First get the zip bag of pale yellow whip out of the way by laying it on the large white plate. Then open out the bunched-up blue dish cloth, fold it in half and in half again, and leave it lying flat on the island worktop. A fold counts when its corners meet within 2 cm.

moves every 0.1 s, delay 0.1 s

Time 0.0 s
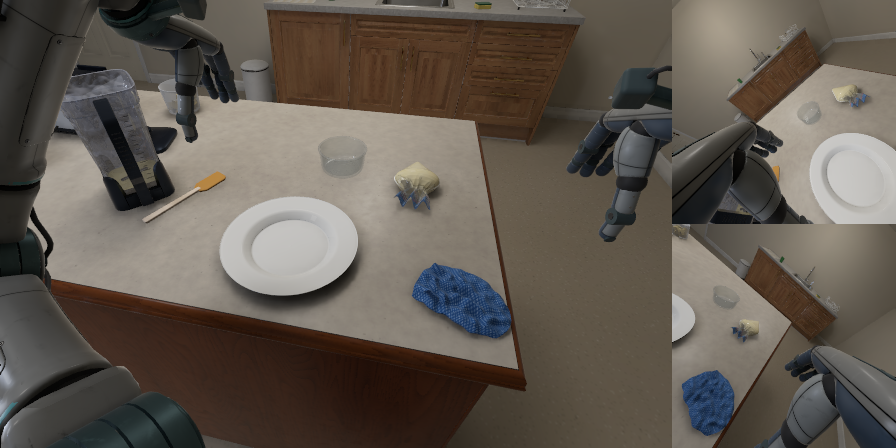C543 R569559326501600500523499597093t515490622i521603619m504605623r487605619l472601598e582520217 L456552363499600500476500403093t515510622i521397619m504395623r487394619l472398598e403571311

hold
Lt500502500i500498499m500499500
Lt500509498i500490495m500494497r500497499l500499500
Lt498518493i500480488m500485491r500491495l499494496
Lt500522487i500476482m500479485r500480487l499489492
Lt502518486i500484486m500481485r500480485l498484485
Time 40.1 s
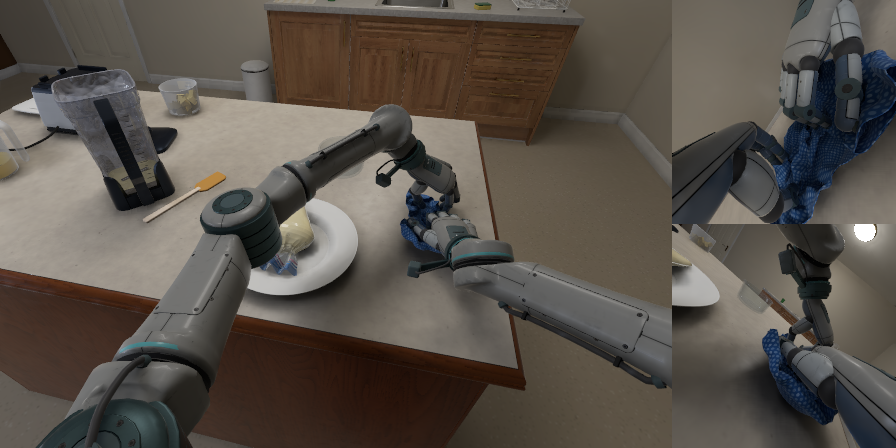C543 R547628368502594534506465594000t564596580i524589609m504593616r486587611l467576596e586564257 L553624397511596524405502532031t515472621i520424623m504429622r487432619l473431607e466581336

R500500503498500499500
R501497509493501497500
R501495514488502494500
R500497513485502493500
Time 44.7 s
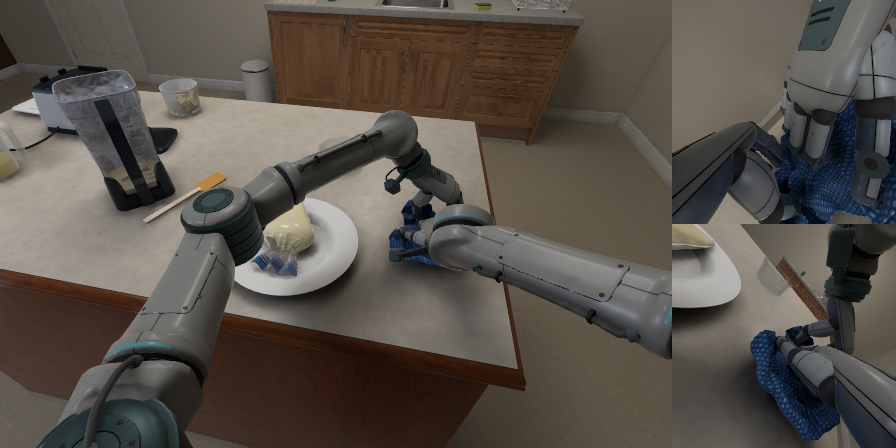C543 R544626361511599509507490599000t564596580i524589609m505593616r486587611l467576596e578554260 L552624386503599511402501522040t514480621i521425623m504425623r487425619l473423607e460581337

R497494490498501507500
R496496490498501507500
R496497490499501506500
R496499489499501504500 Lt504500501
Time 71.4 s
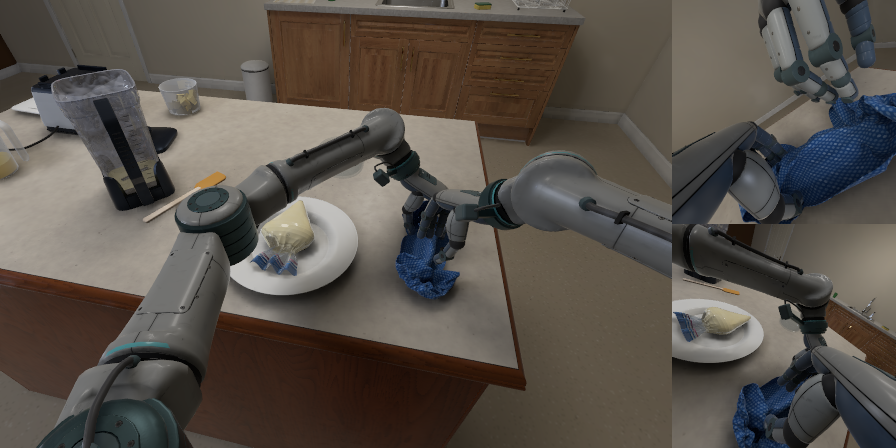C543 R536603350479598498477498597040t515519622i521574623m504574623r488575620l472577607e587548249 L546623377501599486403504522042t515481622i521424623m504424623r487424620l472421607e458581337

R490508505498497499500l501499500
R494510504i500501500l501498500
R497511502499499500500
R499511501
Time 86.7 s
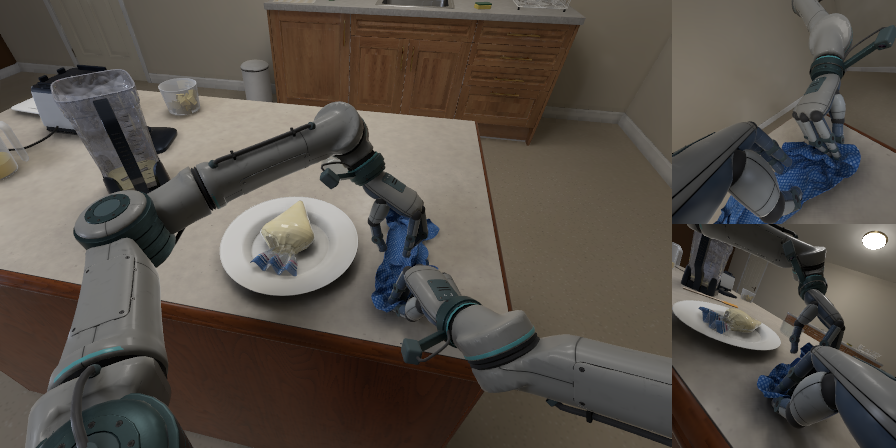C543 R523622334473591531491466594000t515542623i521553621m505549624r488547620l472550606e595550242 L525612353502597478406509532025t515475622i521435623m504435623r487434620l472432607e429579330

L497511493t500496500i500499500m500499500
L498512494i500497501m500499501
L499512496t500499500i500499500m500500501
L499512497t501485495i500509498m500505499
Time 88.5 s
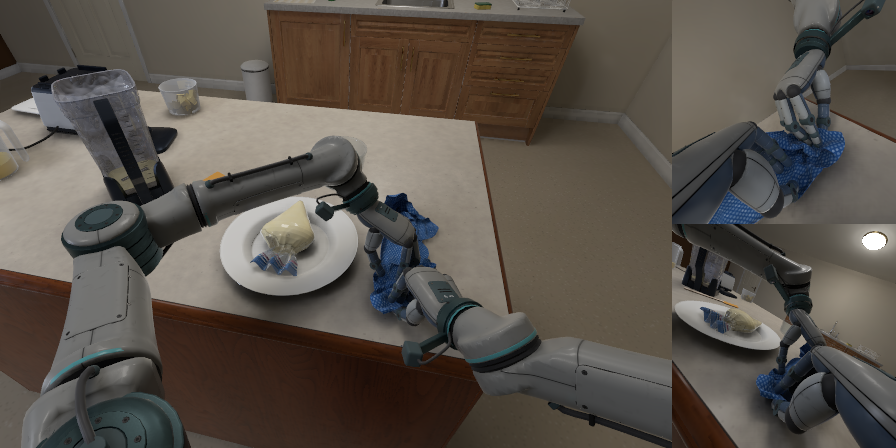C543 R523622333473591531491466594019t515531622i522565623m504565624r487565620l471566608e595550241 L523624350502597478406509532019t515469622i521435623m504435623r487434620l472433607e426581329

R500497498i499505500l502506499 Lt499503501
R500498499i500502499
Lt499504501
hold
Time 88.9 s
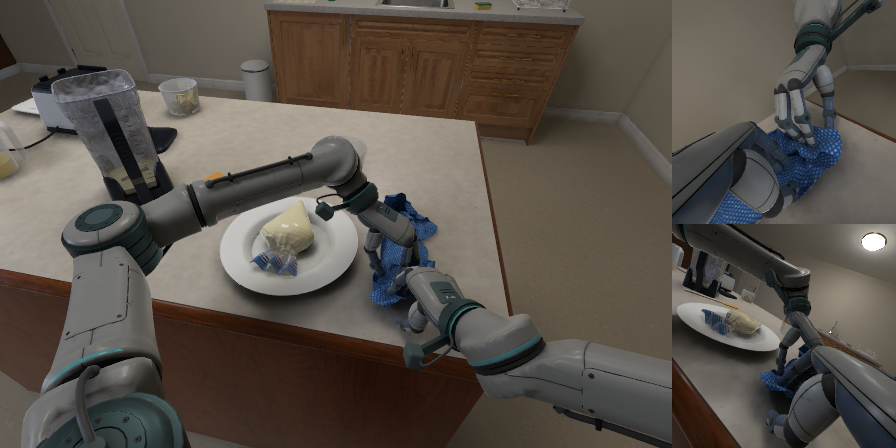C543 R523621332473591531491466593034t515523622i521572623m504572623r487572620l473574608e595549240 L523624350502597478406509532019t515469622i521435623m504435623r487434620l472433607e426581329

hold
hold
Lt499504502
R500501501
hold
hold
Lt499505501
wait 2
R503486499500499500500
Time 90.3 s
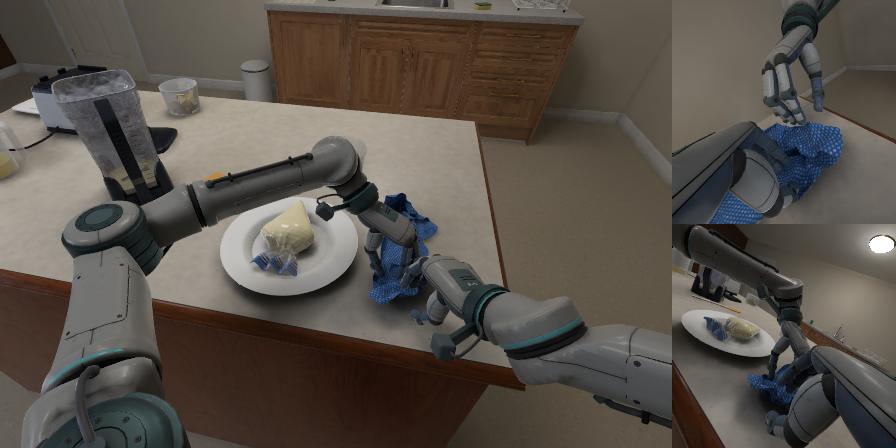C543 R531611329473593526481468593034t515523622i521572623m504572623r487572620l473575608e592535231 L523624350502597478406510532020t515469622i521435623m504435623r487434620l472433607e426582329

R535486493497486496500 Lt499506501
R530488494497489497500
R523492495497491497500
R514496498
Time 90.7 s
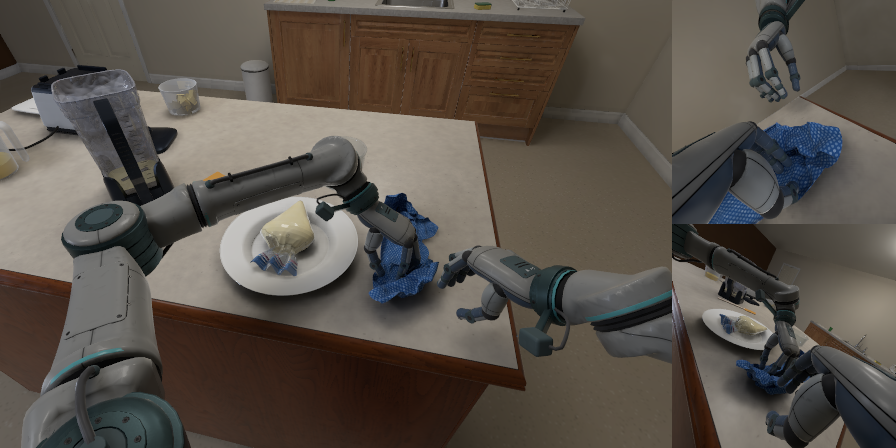C543 R544606325474595518463473589034t515523622i521572623m504572623r487572620l473575608e583523225 L523624350502597478406510532020t515470622i521435623m504435623r487434620l472433607e426582329

R505499500
Lt499505502
hold
R499501501501500500500
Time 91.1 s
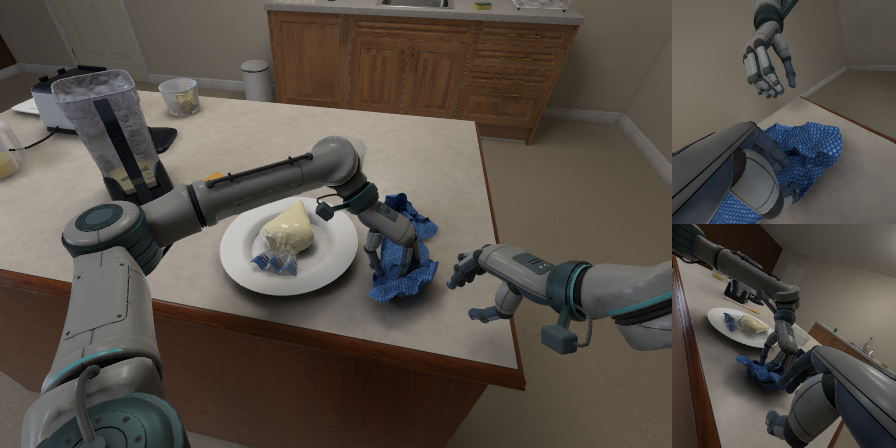C543 R545606325474595517462474589034t515523622i521572623m504572623r487572620l473575608e582522225 L523624350502597478406509532020t515470622i521435623m504435623r487434620l472433607e426581329

R496503504507500501500
R493505508514501503500
R494505509517501503500
R495505508518502503500 Lt499507502
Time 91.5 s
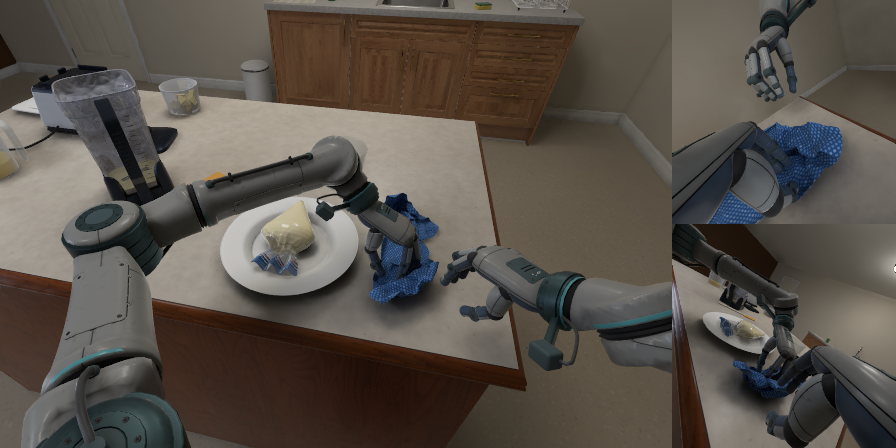C543 R542607328472590533463458583034t515523622i521572623m504572623r487572620l473575608e598538222 L523624350502597478406509532020t515470622i521435623m504435623r487434620l472433607e426581329

R495504508517502503500
R496504509517503503500
R495505509517502503500
R496505509516502503500
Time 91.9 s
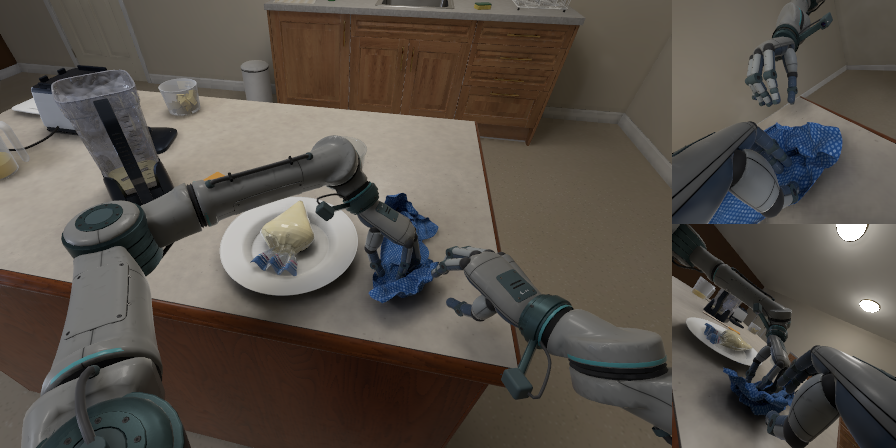C543 R540608332470578555468437571034t515523622i521572623m504572623r487572620l473575608e611573219 L523624350502597478406509532020t515470622i521435623m504435623r487434620l472433607e426581329

R497504507512502502500
R499502504506501501500 Lt498506501
hold
hold
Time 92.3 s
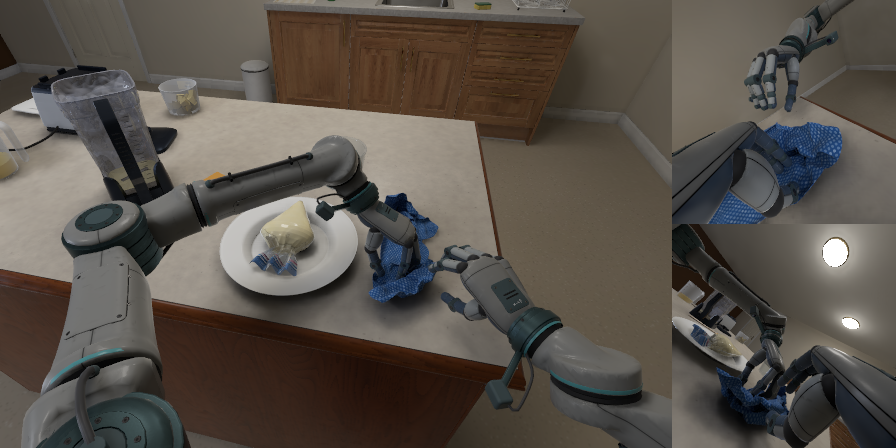C543 R540609334470571564470429564034t515523622i521572623m504572623r487572620l473575608e611588218 L523624350502597478406509532020t515470622i521435623m504435623r487434620l472433607e426581329

hold
hold
R498505505t500503500i500498500m500497500r500497500l500497500
R497510509e496516506 Lt499506501
R496512511i500498500m500498500e494520508
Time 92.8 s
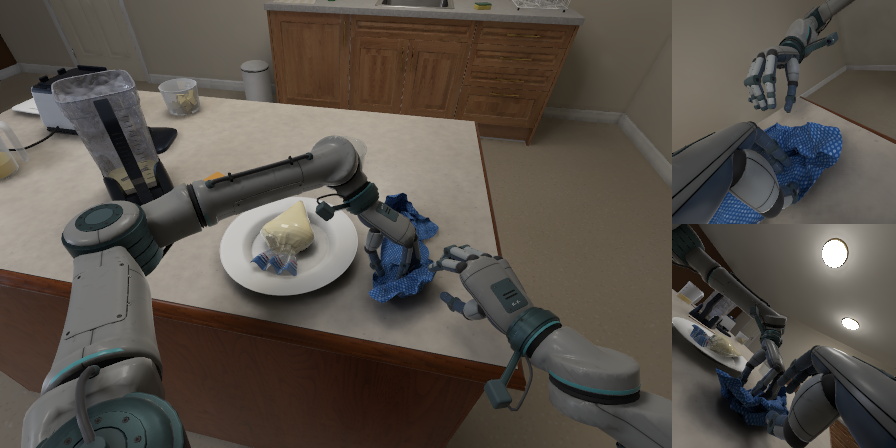C543 R539610336470571564470429564032t515524622i521571623m504570623r487571620l473573608e610591219 L523624350502597478406509532020t515470622i521435623m504435623r487434620l472433607e426582329

R496512512t500504499i500501500e494518508
R496511511t501511497i500496499m500497499e493516509
R497511510t500502500i500501500m500499500e494515506
R498507506t500507498i500497500m500497499
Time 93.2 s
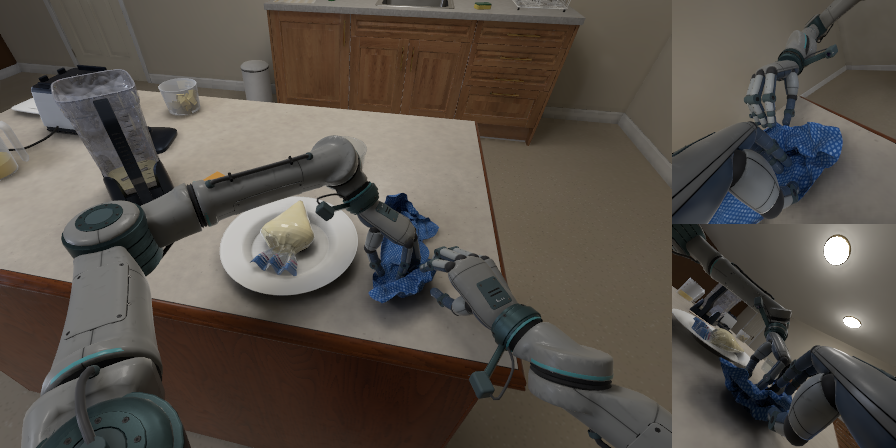C543 R537615340470571564470429564022t516531620i521569622m504568622r487570620l473572608e607598223 L523624350502597478406509532020t515470622i521435623m504435623r487434620l472433607e426581329

Rt499497501i500503500m500501500r500496500l500496500
Rt499495501i500500501m500502500r501500500l499500500
R500500501l500501500
Rt500496501r500502500l500502500
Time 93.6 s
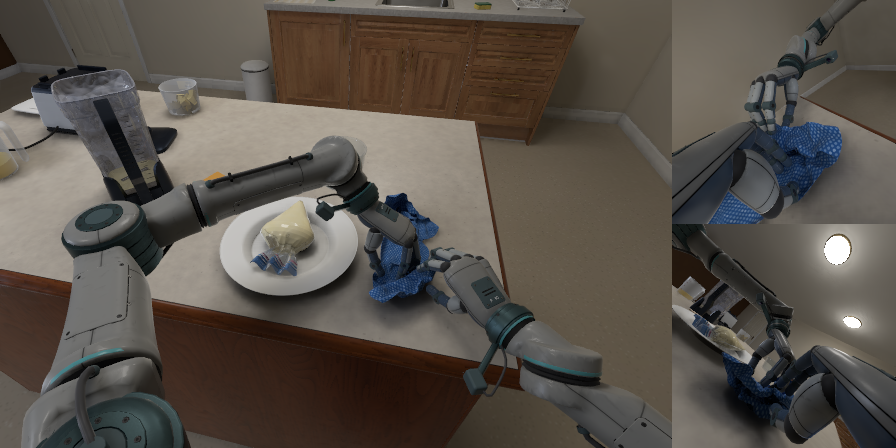C543 R537616341470571564470429564026t515529621i521570623m504569622r488568620l472570608e607599223 L523624350502597478406509532021t515470622i521435623m504435623r487434620l472433607e426581329

Rt500503501i500493500m500496501r500494500l500494500
Ri500492499r500494500l500494500
Rt500505500i500492499m500496500r500494500l500494500
Rt500505500i500495499m500494500r500494500l500495500
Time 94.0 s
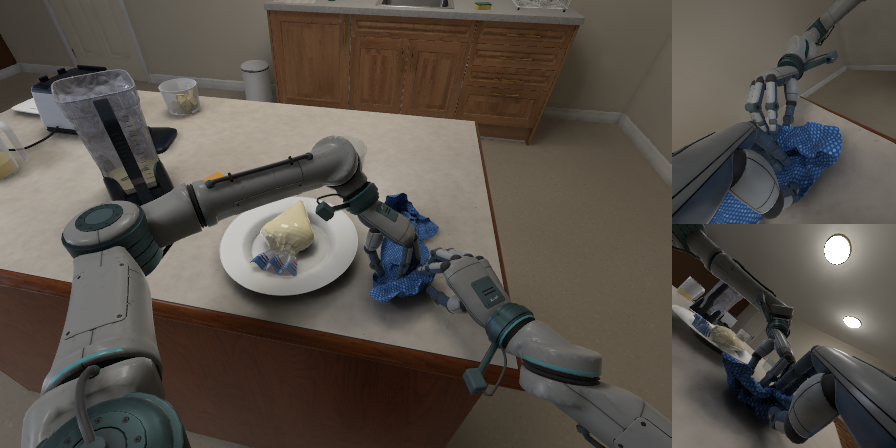C543 R537616341470571564470429564020t515530622i521563623m504566623r488564620l472566608e607599223 L523624350502597478406509532021t515470622i521435623m504435623r487434620l472433607e426581329

Rt500505500m500494500r500494500l500496500
Rt500504500i500498500m500495500r500494500l500496500
Rt500504500m500494500r500494500l500496500
Rt500505500m500494500r500494500l500496500
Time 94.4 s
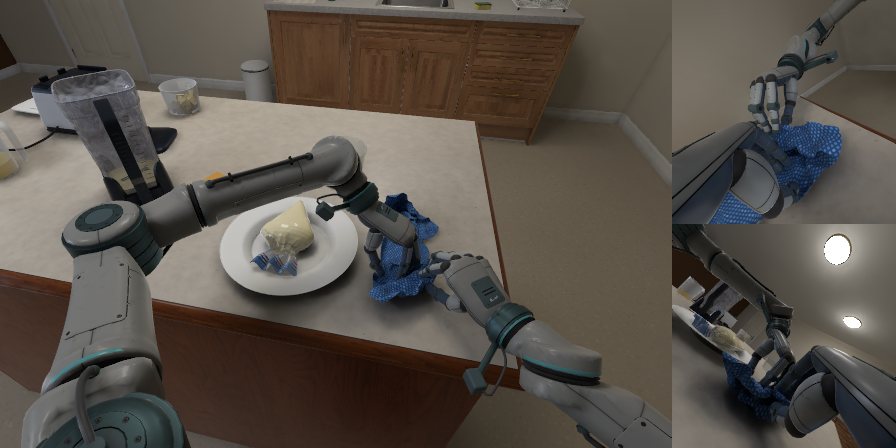C543 R537616341470571564470429564009t515535622i521559622m504559623r488557620l472561608e607599223 L523624350502597478406509532020t515470622i521435623m504435623r487434620l472433607e426581329

Rt500505500i500496499m500494500r500494500l500495499
Rt500505500i500495499m500494500r500494500l500495499 Lt498505502
Rt500505500m500494500
Rt500505500i500497499m500495500l500499500
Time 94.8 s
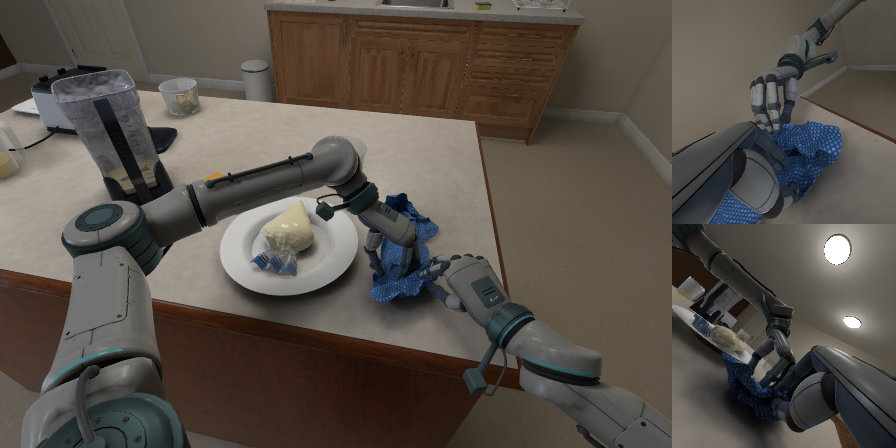C543 R537616341470571564470429564000t515541622i521555621m504552623r488549620l472555607e607599223 L523624350502597478406509532020t515470622i521435623m504435623r487434620l472433607e426581329

Rt500506500i500496499
Rt500507499
Ri500497499l500498500
Rt500503498i500495498l500496499
Ri499494498 Lt499506501
Ri499495498
Ri499497499
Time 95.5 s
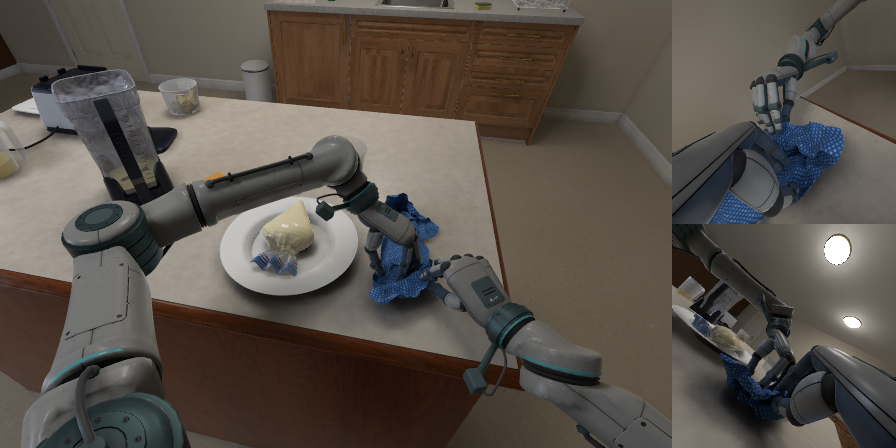C543 R537616341470571564470429564000t515541623i521553620m504550624r488548620l472550606e607599223 L523624350502597478406509532020t515470622i521435623m504435623r487434620l472433607e426581329

Rt500503499
Ri500499500
Rt500504498i500503500m500497498
Rt501509496i499500500m501496498
Rt501514494i499496499m501495497
Rt501515494i499494498m501494497
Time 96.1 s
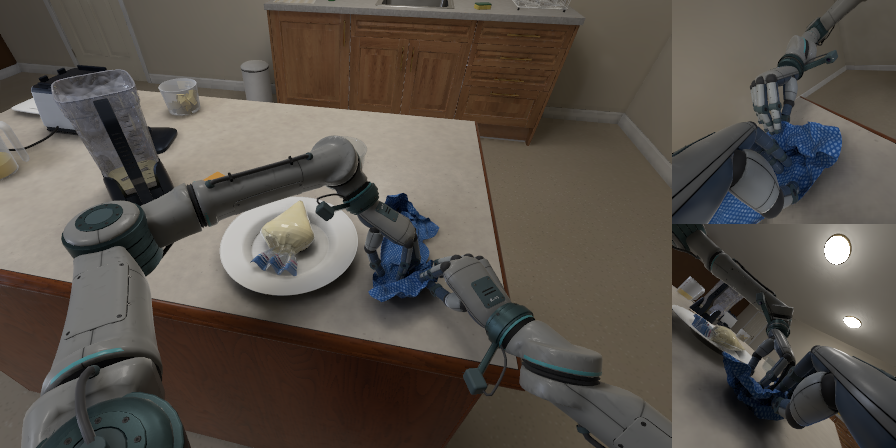C543 R537616341470571564470429564000t515542622i521555621m504550624r488548620l472550606e607599223 L523624350502597478406509532020t515470622i521435623m504435623r487434620l472433607e426581329

hold
hold
hold
hold
Ri500494498
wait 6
R503501497499500500500
R505502493
R506502491499500499500
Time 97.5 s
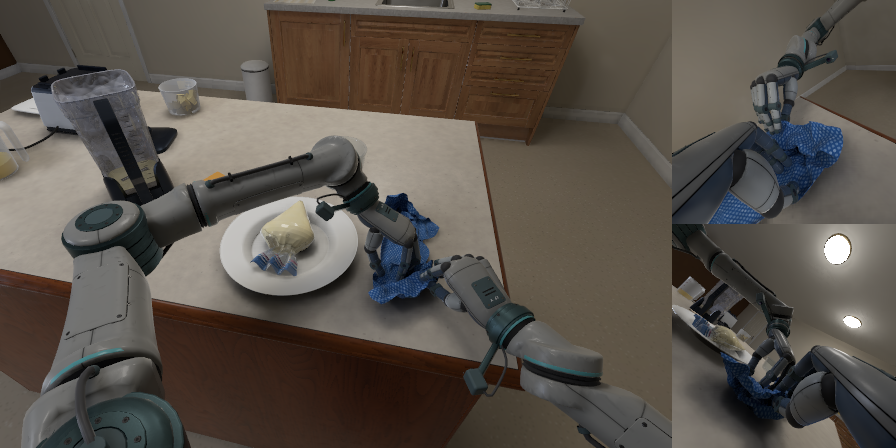C543 R538616340470571564470430564000t515543622i521555621m504550624r488548620l472550606e608598222 L523624350502597478406509532020t515470622i521435623m504435623r487434620l472433607e426581329

R506502492498500499500e504496491
R506502492498500499500e503498491
R506502492498500499500e503499490
R506502492
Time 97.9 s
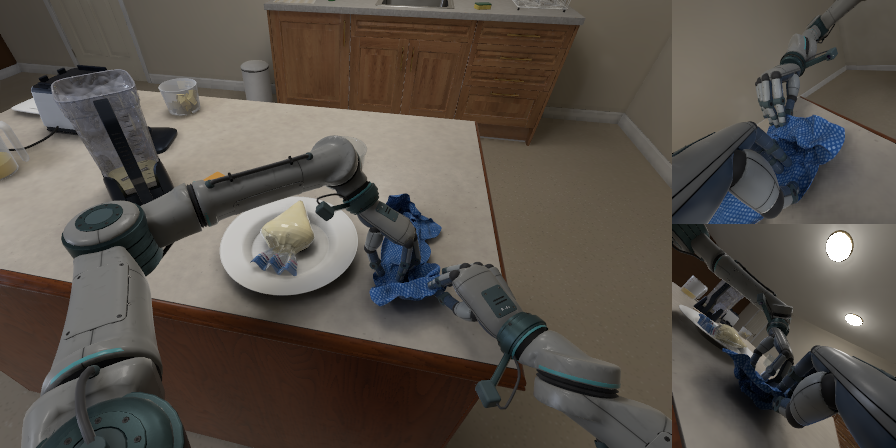C543 R540617336471573562469432566000t515543622i521555621m504550624r488548620l472550606e609597217 L523624350502597478406510532020t515470622i521435623m504435623r487434620l472433607e426581329

R506501493498500500500
R503501496
hold
hold
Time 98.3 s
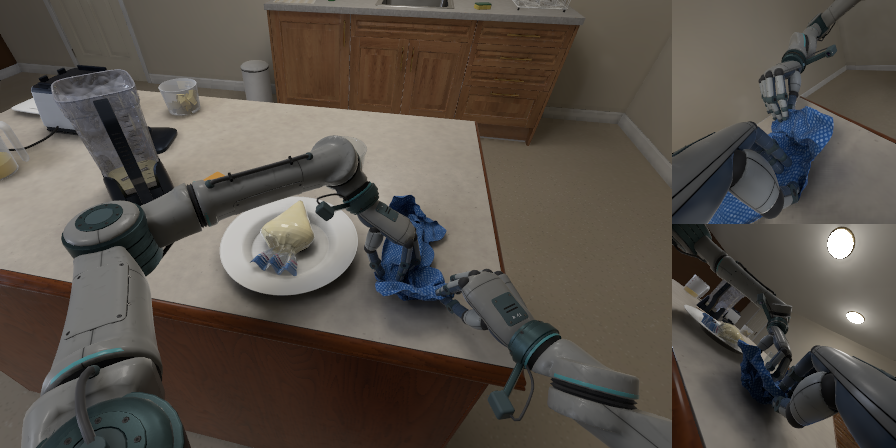C543 R542617333471574561469433567000t515543622i521555621m504550624r488548620l472550606e610595215 L523624350502597478406509532020t515470622i521435623m504435623r487434620l472433607e426581329

hold
R499503496497502498500
R498505491494504497500 Lt499505501
R497505490493505497500
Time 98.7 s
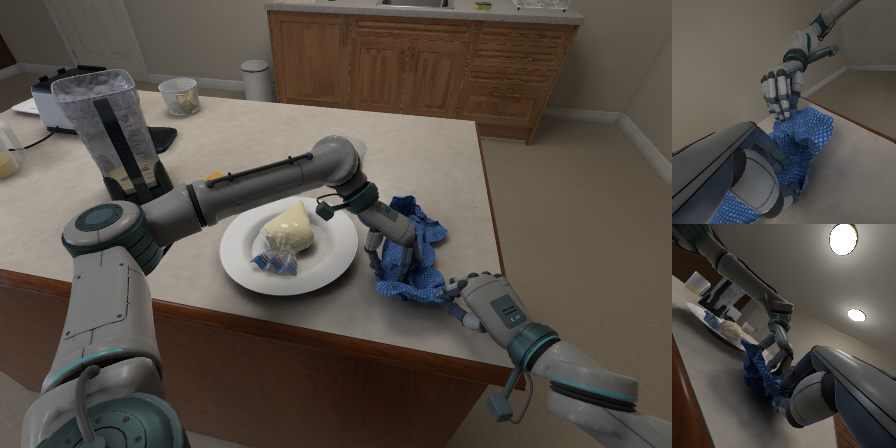C543 R542619331475577558470437571000t515543622i521555621m504550624r488548620l472550606e610595214 L523624350502597478406509532020t515470622i521435623m504435623r487434620l472433607e426581329

R497505490493505497500
R497506490493505497500
R497506491493505497500
R498503495496503498500
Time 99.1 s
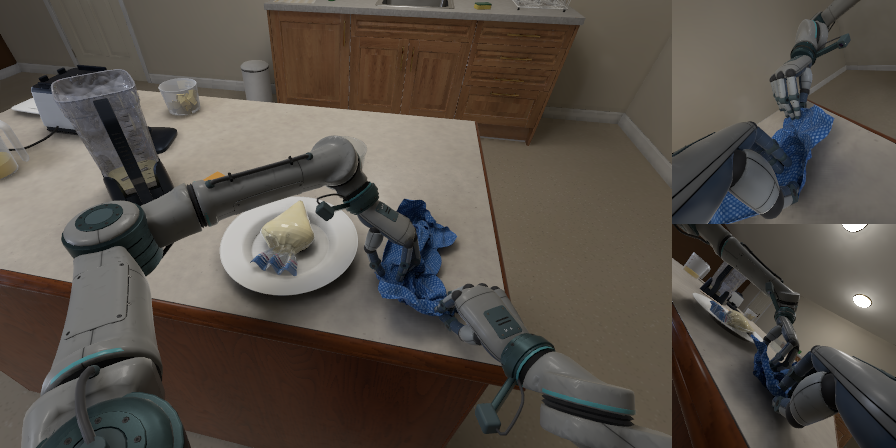C543 R541621326482584552473445579000t515543622i521555621m504550624r488548620l472550606e611594214 L523624350502597478406509532020t515470622i521435623m504435623r487434620l472433607e426581329

Lt499505502
hold
hold
L499500500t499507501i500498500m500498500r500498500l500498500
L499495500
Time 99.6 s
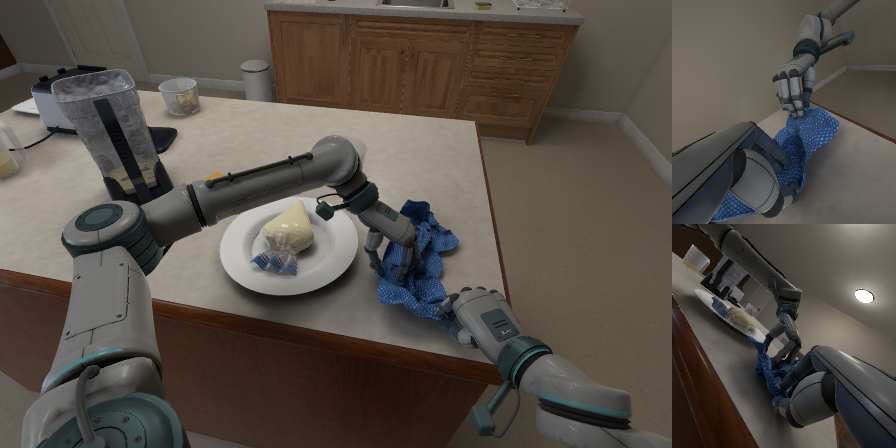C543 R541621326483584551473447580000t515543622i521555621m504550624r488548620l472550606e611594214 L523623350502597478406509533022t515471622i521435623m504435623r487434620l472433607e426581329

L500487501t499506501
L500481500t500499500
L500487500t501497499
L500496500t501496499
